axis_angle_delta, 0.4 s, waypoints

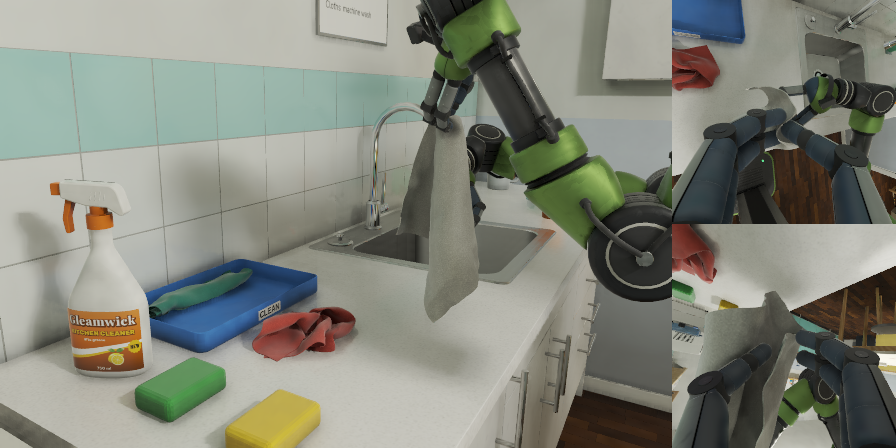R 598 48 169, -34 74 -58, -77 -57 -28, 23, tips 0 -21 145, 12 20 147, -12 20 146. L 593 121 346, 38 -46 -81, -17 -89 42, 0, tips 0 6 141, 12 -6 144, -12 -6 143. Base. Camera 281 896 381, 53 -81 -24, -84 -55 1

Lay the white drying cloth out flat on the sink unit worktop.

right position: 0.2 0.2 0.2; rotation: 0.68 0.32 0.66 0.8; gripper: 0.4; thumb: 0.0 0.7 0.0; index: 0.0 -0.8 0.0; middle: 0.0 -0.6 0.0
left position: 0.0 0.0 0.0; thumb: 0.0 -1.2 -0.7; index: 0.0 1.2 -0.6; middle: 0.0 1.1 -0.5
base: 0.0 0.0 0.0
